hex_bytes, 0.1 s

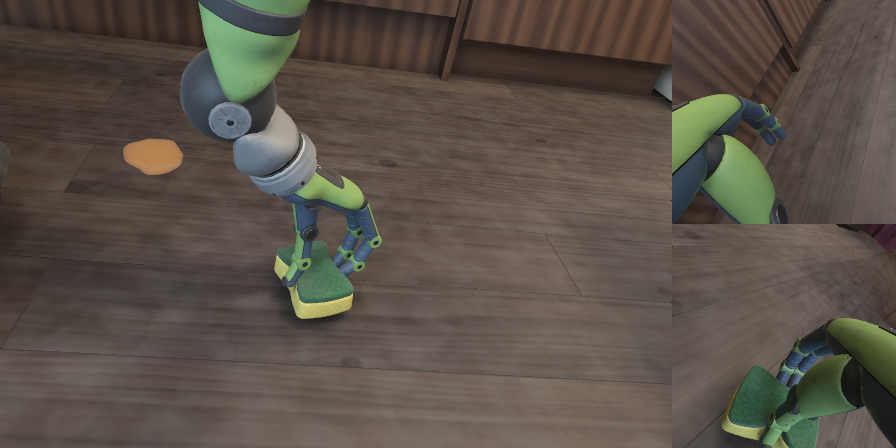R 30 407 479, 0 100 0, 91 0 41, 43, tips 15 12 147, 22 69 143, 6 71 143. L -139 172 934, 0 100 0, -67 0 -74, 118, tips 15 27 141, 23 -110 144, 6 -110 144. Camera 452, 8 58 81, 99 -13 0

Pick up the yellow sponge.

9077CA7C5800800800C338007EB80C800800800800800800800800800800800800000800800800800800800800800800
